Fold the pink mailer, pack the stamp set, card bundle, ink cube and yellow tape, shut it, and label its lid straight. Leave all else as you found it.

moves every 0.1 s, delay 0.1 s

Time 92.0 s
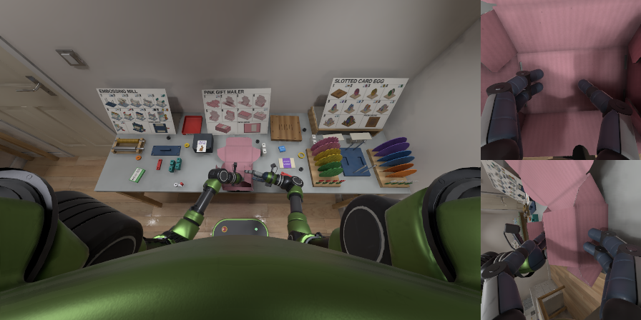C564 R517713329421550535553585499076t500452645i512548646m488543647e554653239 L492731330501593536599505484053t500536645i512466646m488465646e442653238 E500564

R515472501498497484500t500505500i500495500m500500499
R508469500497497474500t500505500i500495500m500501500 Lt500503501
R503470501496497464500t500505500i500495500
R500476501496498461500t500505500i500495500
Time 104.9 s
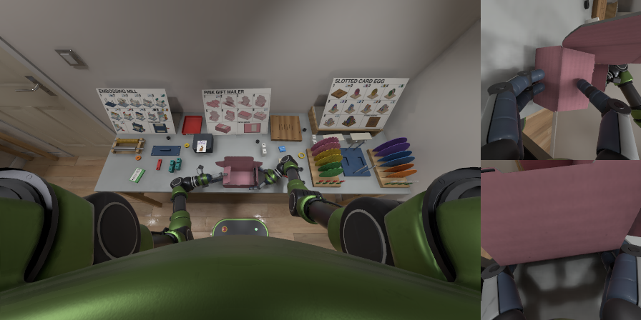C564 R518731329413549510510497599107t500436646i512561647m488558649e560648275 L475719328575556536560420500047t500533646i512468646m488469647e447653240 E500564

Lt500494498i500504499m500505499
Lm500505499
Lt500496499
Lt500499500i500501500
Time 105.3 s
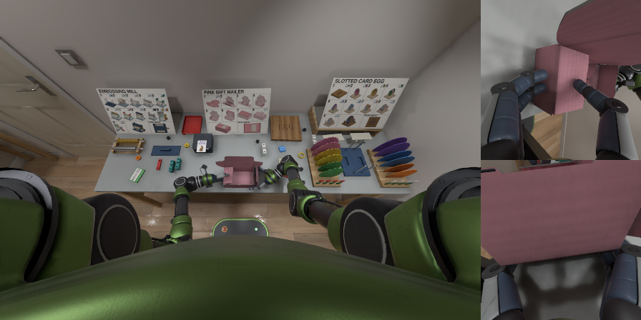C564 R518731329413549510510497599107t500436646i512561647m488558649e560648275 L477719328567564539569428500039t500527644i512472646m488470647e448652235 E500564

Rt500510501i500494501m500492500 Lt500501501i500499501m500503500
Lt500502501m500502500
Rt500508501i500495501m500494500 L502500499501499505500t500499500i500501500m500504499
Ri500497501 L505502499502498514500
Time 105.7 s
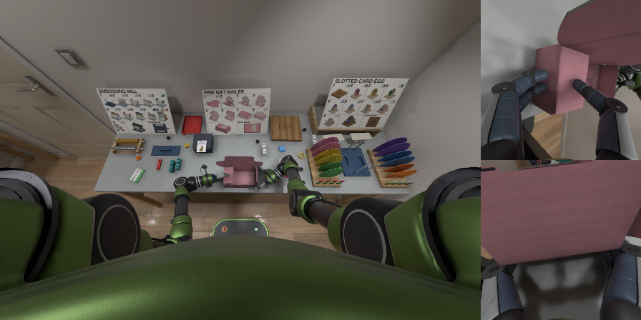C564 R518731329413549510510497599106t500436646i512560647m488558649e560648275 L477719328567563539569428499038t500527645i512472646m488470647e448652235 E500564

Rt500506502m500495501 L507504499503498522500
Rm500496501 L507505499504497527500
Ri500497501 L506507500506497529500
Rt500506501 L504509501508496529500t500497500i500503500m500504500
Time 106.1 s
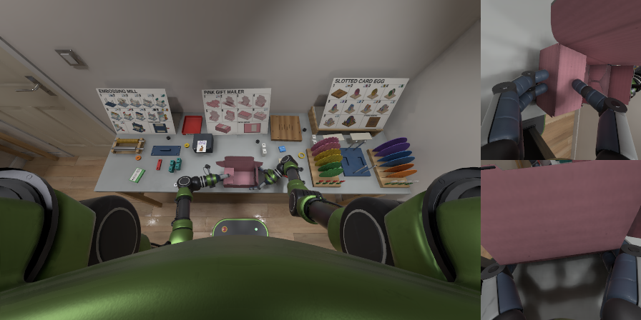C564 R518731329413549510510497599107t500436646i512561647m488559648e560648275 L478721328552574542582443499035t500526644i512473646m488473646e448651228 E500564

Ri500497501m500496500 L502508501508497524500
Lt500497500i500503500
Rt500505501 Lt500497500i500503500m500503500
Lm500503500
